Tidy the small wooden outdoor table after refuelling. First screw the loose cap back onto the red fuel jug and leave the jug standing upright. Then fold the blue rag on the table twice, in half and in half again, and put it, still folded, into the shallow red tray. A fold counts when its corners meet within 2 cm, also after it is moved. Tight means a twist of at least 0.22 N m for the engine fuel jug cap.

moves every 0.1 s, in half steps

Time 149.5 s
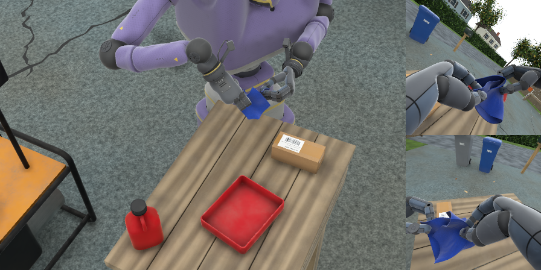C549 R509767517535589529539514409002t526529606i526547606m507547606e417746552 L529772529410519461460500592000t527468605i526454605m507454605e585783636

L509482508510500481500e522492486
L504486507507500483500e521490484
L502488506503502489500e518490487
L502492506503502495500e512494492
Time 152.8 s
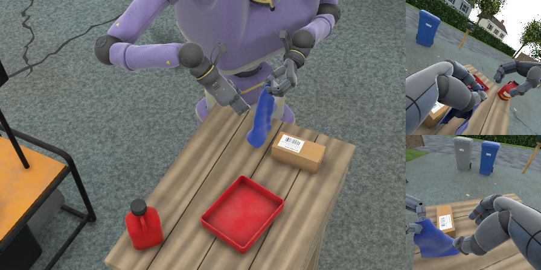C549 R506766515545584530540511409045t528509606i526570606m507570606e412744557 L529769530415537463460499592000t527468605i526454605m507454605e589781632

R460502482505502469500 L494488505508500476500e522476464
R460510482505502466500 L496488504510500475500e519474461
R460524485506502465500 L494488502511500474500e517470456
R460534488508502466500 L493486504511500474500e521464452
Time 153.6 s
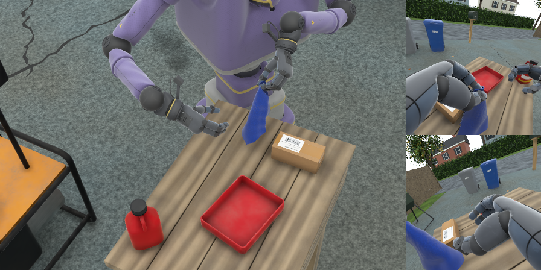C549 R491779508581548535539501408045t528509606i526570606m507570606e414764581 L527766531435570471460500592000t527468605i526454605m507454605e598766613

R484554501508500476500 L497492503508500485500e510460467
R490544501508500482500 L497492503506500486500e504468472
R494530502505498488500 L498494504503500489500e505474479
R497518503503498492500 L498496504
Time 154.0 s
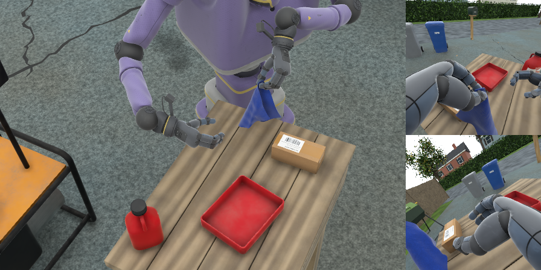C549 R488789508587533538540500408045t528509606i526570606m507570606e421771583 L526765532443578475460500592000t527468605i526454605m507454605e599759607

R500508503502500496500 L500494503501500499500e503488492
L500496503
hold
hold
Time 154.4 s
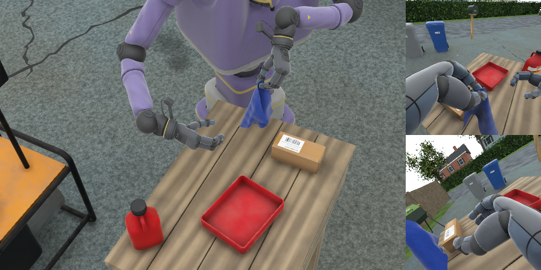C549 R488790508587531538540500408045t528509606i526570606m507570606e422772584 L526765532443579476460499592000t527468605i526454605m507454605e600757606

hold
hold
hold
hold
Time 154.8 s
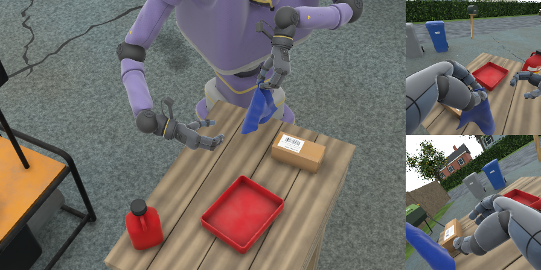C549 R488790508587531538540500408045t528509606i526570606m507570606e422772583 L526765532443578476460499592000t527468605i526454605m507454605e600757607

hold
hold
hold
hold
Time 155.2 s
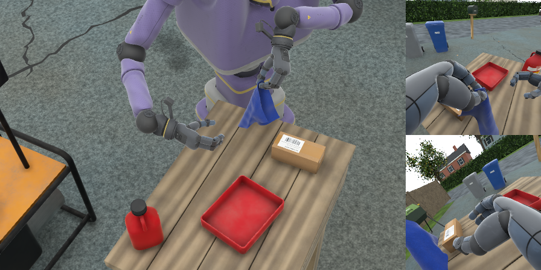C549 R488790508587531538540500408045t528509606i526570606m507570606e422772584 L526765532443578476460499592000t527468605i526454605m507454605e600757607

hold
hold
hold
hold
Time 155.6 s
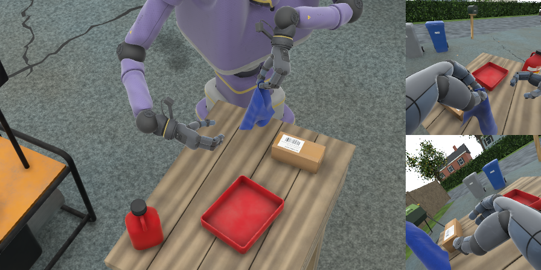C549 R488790508587531538540500408045t528509606i526570606m507570606e422772584 L526765532443578476460499592000t527468605i526454605m507454605e600757607

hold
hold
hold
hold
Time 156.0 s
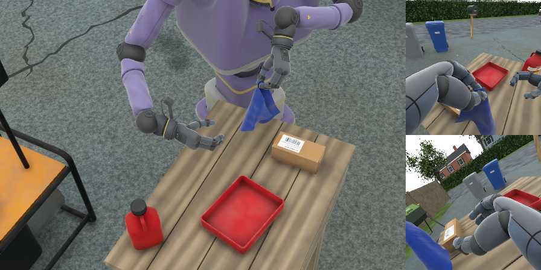C549 R488790508587531538540500408045t528509606i526570606m507570606e422772583 L526765532443578476460499592000t527468605i526454605m507454605e600757607

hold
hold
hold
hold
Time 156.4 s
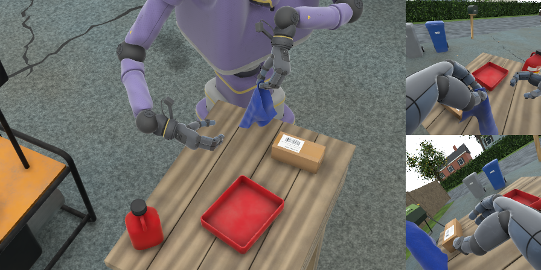C549 R488790508587531538540500408045t528509606i526570606m507570606e422772583 L526765532443578476460499592000t527468605i526454605m507454605e600757607

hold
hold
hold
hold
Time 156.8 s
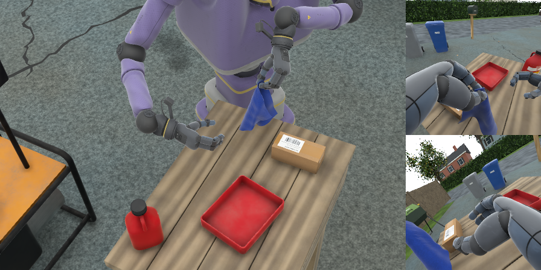C549 R488790508587531538540500408045t528509606i526570606m507570606e422772583 L526765532443578476460499592000t527468605i526454605m507454605e600757607

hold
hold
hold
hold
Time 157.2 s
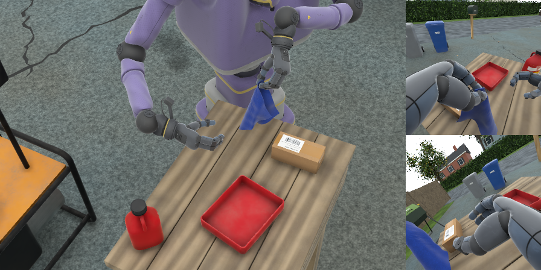C549 R488790508587531538540500408045t528509606i526570606m507570606e422772583 L526765532443578476460499592000t527468605i526454605m507454605e600757607

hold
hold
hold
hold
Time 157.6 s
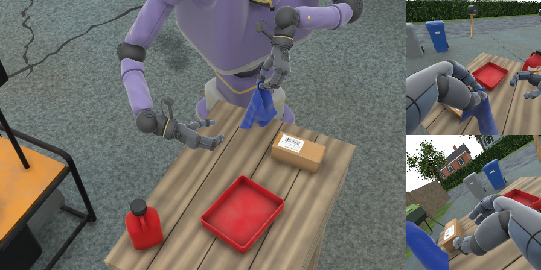C549 R488790508587531538540500408045t528509606i526570606m507570606e422772583 L526765532443578476460499592000t527468605i526454605m507454605e600757607

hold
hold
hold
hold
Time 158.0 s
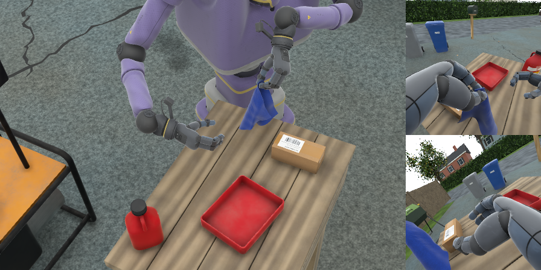C549 R488790508587531538540500408045t528509606i526570606m507570606e422772583 L526765532443578476460499592000t527468605i526454605m507454605e600757607

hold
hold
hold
L500494503499506496500e509486492
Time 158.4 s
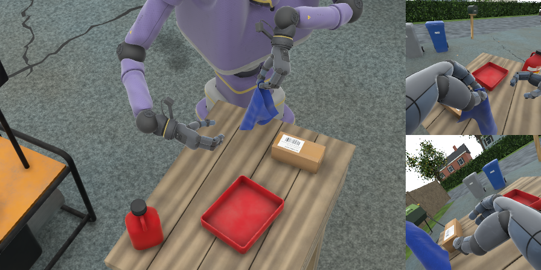C549 R488790508587531538540500408045t528509606i526570606m507570606e422772583 L526765532443579476460499592000t527468605i526454605m507454605e600757607

R501496504500498497500 L501490501498512491500e516472485
R502496506502498496500 L501486499496518487500e525456480
R505496506502498496500 L500482500495524486500e530444476
R507496507502498496500 L500480500495528483500e528438478
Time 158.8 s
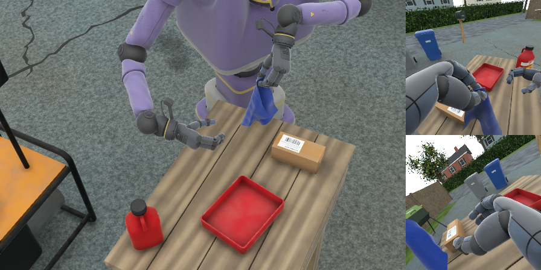C549 R489790508588528539541500409045t528509606i526570606m507570606e423773583 L526762531448584482475506597000t527468605i526454605m507454605e605748602

R505496509503496495500 L501480499497528481500e520446480
R505496509503496495500 L500480500495530483500e512456484
R508496509505496493500 L499480501495530483500
R509494510503496492500 L500480500494528481500
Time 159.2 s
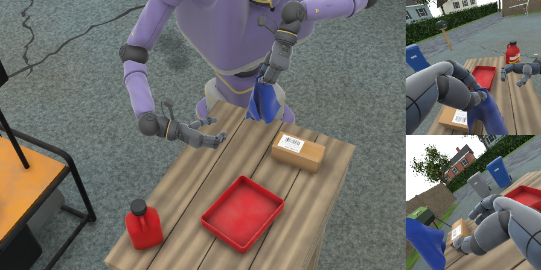C549 R490790510588522543544501410045t528509606i526570606m507570606e424774583 L526759531458590489498511599000t527468605i526454605m507454605e608738599

R509494510503496492500 L500480500494528481500
R508496509503496492500 L500480500495530483500
R508496509503494492500 L497480500497530481500e501448486
R508494509505496493500 L497480500495528480500e499434484
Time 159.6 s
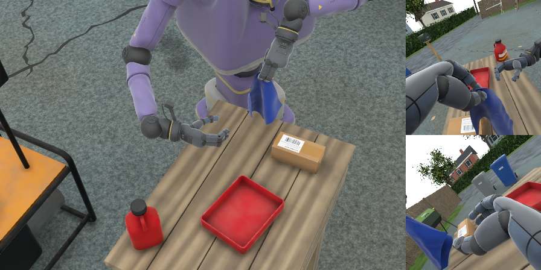C549 R492789512587516546547500412045t528509606i526570606m507570606e426775583 L526755530469595495522513597000t527468605i526454605m507454605e609729596

R506494510505496493500 L499478501494528481500e499432487
R506496510503496495500 L500480503495528483500e495440488
R507496507502496493500 L500480500495528483500e492452491
R507496507502496493500 L500480500497528481500
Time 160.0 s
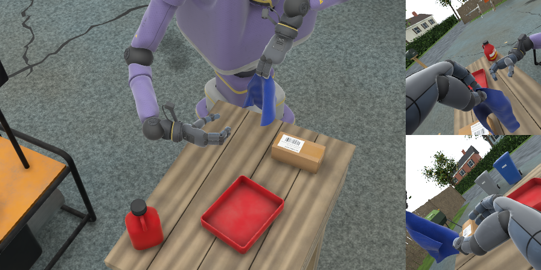C549 R493788513586510549549500413045t528509606i526570606m507570606e428776583 L526751530482598496544511589000t527468605i526454605m507454605e608716594

R507496507503498495500 L499480501497530481500
R504496507503498497500 L497482503494530481500
R504496507502498496500 L499480501494528481500
R505496506502498496500 L499482501495526483500
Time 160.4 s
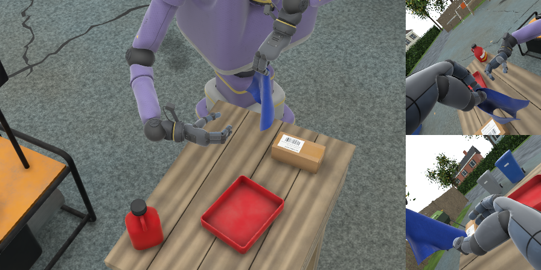C549 R494788514586506551551500414045t528509606i526570606m507570606e429776583 L525748530496600495564506577000t527468605i526454605m507454605e605711592

R505496506 L498484504497526484500
R504496504500498497500 L500486503496522487500
R502496506500498497500 L500488503496518490500
L500490503498512491500
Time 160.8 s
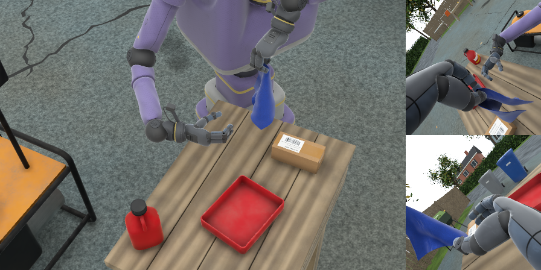C549 R495788515585504552552500415045t528509606i526570606m507570606e430777583 L525746529504600493575501566000t527468605i526454605m507454605e602708591

R501496504501500499500 L500492503499508493500
L500494503
hold
hold
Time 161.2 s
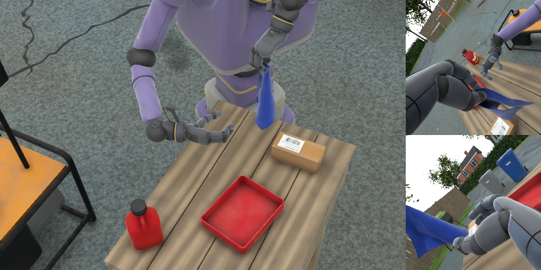C549 R495788515585503552552500415045t528509606i526570606m507570606e430777583 L525745529506600493577500564000t527468605i526454605m507454605e600707591

hold
hold
L501498504
hold
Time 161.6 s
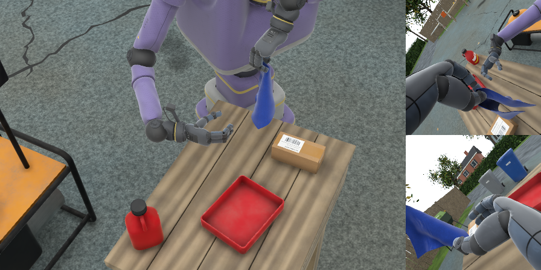C549 R495788515585503552552500415045t528509606i526570606m507570606e430777583 L525745529506600493577500564000t527468605i526454605m507454605e601707591

L501498504
hold
hold
hold
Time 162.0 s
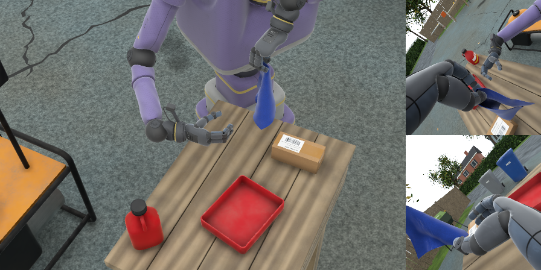C549 R495788515585503552552500415045t528509606i526570606m507570606e430777583 L525745529506600493577500564000t527468605i526454605m507454605e601707591

hold
hold
hold
hold
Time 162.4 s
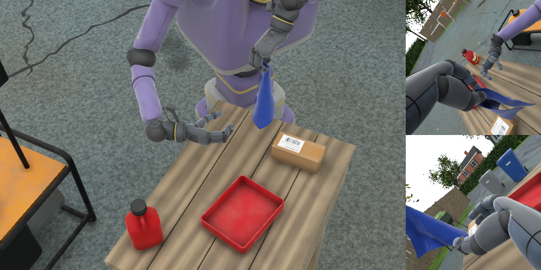C549 R495788515585503552552500415045t528509606i526570606m507570606e430777583 L525745529506600493577500564000t527468605i526454605m507454605e601707591

hold
hold
hold
hold
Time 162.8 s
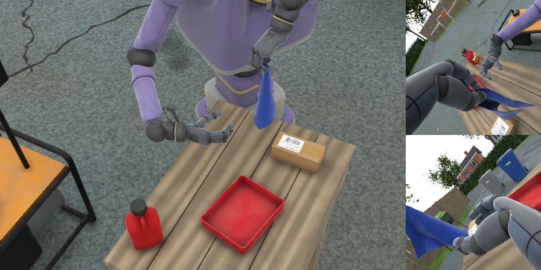C549 R495788515585503552552500415045t528509606i526570606m507570606e430777583 L525745529506600493577500564000t527468605i526454605m507454605e601707591

hold
hold
hold
hold
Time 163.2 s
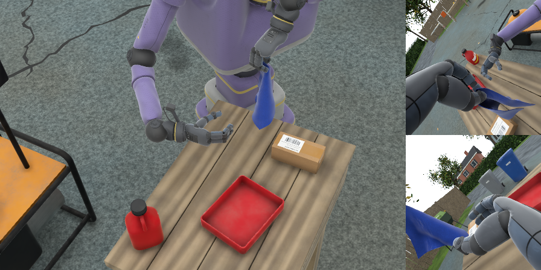C549 R495788515585503552552500415045t528509606i526570606m507570606e430777583 L525745529506600493577500564000t527468605i526454605m507454605e601707591

hold
hold
hold
hold
R502496506500502500500 L502496506500496500500
